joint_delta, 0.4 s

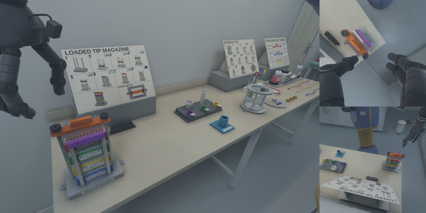R joints 130 -11 -122 65 -72 52 51, 820 226 370, 0 0 -100, -37 93 0, 79, tips 0 -52 176, 15 50 178, -15 50 178. Torso joints 603. Base. Camera 433 357 542, 44 -74 -50, -85 -53 4

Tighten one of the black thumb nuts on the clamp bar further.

done
